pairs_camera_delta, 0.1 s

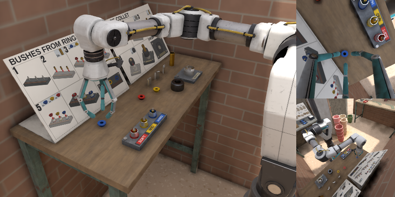R -163 49 874, 0 84 54, -3 54 -84, 42, tips 0 -27 199, 24 14 200, -24 14 199. Base. Camera 573, 0 -84 -54

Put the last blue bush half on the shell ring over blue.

position x=-3 y=+20 z=+15 rotation rx=+0.1 ry=-0.2 rz=+0.3 grip=-1 thumb thumb_x=+0 thumb_y=+0 thumb_z=+0 index index_x=+1 index_y=+0 index_z=+0 middle middle_x=+0 middle_y=+1 middle_z=+0 | base forward=+0 left=+0 turn_left=+0.0
